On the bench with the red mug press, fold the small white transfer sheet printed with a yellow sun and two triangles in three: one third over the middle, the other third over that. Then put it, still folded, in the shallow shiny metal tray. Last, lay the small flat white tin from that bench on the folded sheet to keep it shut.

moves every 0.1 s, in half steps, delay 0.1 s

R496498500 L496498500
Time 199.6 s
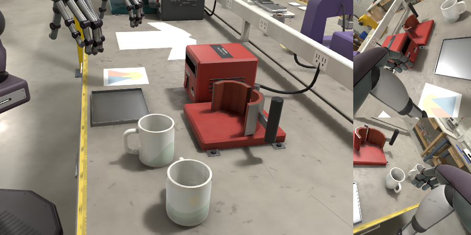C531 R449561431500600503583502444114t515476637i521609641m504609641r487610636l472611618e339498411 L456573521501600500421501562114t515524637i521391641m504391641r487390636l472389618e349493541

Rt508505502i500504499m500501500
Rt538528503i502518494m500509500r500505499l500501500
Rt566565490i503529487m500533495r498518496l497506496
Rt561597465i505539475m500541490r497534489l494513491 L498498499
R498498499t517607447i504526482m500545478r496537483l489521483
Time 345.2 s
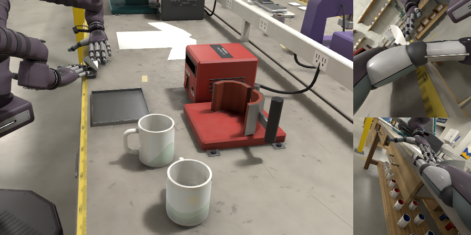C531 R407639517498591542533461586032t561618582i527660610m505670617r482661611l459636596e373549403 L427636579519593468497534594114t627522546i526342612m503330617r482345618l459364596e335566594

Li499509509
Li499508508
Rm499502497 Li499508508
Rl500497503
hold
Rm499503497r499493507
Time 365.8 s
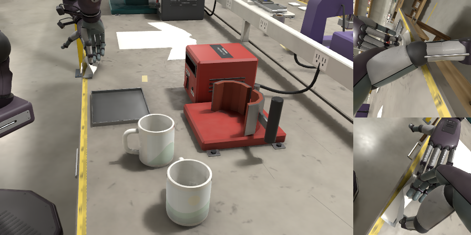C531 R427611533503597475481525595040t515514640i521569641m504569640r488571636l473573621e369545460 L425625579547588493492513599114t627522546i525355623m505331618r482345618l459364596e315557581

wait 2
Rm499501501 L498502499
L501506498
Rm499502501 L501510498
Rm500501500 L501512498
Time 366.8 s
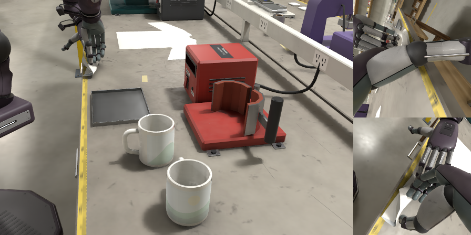C531 R427612533503597475481525595041t515514640i521569641m504570641r488571636l473573621e369545459 L425627579547588492492513599114t627522546i525355623m505329616r482345618l459364596e315559582

L500508500
L498506499
hold
hold
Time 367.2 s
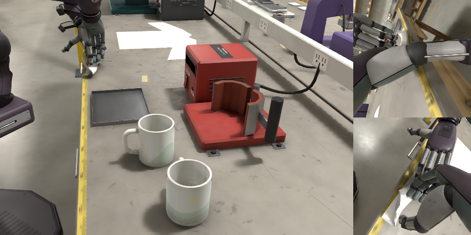C531 R427612533503597475481525595041t515514640i521569641m504570641r488571636l473573621e369545459 L425629579547588492492514599114t627522546i524353622m505329616r482345618l459364596e315559582

hold
R499500497
R500500496502500501500
R500500491
R501502489504500500500 L499502497
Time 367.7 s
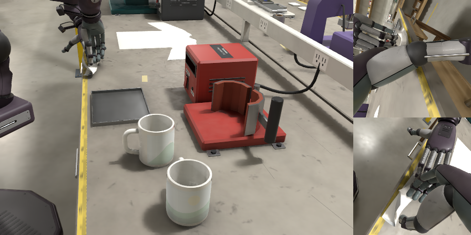C531 R427612532503597475481525595041t515514640i521569641m504570641r488571636l473573621e369545459 L425629579547588491492514599114t627522546i523353622m505329616r482345618l459364596e315560582

R503502486504500500500
R502504483506500501500
R504506480506500501500
R503506477506500501500
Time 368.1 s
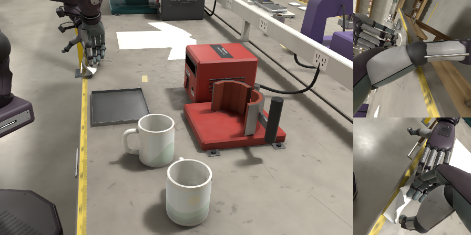C531 R428612531503597477481523595041t515514640i521569641m504570641r488571636l473573621e370544457 L425629579547588491492514599114t627522546i523353622m505329616r482345618l459364596e315560583

R503506477506500501500 L501502498
R501504476506500501500 L501504498
R502502479506500501500
R500502482505500503500
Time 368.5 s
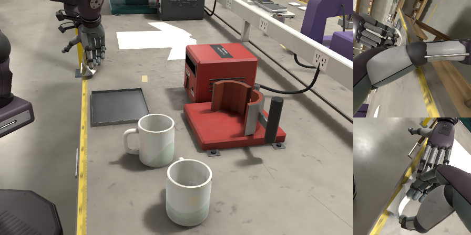C531 R428613527502598481481519596041t515514640i521569641m504570641r488571636l473573621e370543452 L425629579547588491492514599114t627522546i523352621m505329616r482345618l459364596e315560583

R500500487505500503500 L499502497
R501500489
hold
hold
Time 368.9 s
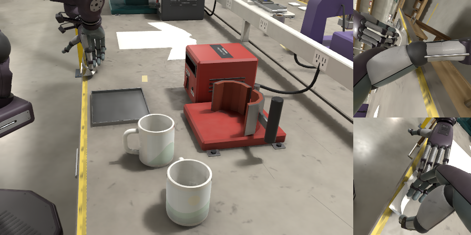C531 R428614526501599483481517597041t515514640i521569641m504570641r488571636l473573621e371543450 L425629579547588491492514599114t627522546i523352621m505329616r482345618l459364596e315560583

R499500497 L498502499
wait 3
R499490497501502498500
R500480500503506499500
R500466500504510500500
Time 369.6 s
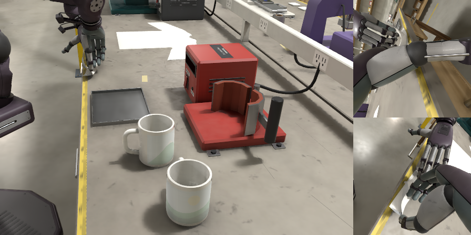C531 R429613525501599483481517597041t515514640i521569641m504570641r488571636l473573621e371542449 L425629579547588491492515599114t627522546i523352621m505329616r482345618l459364596e315560583

R500458500506514501500
R500450500506522501500
R500448500506530501500e472468497
R499452502507538499500
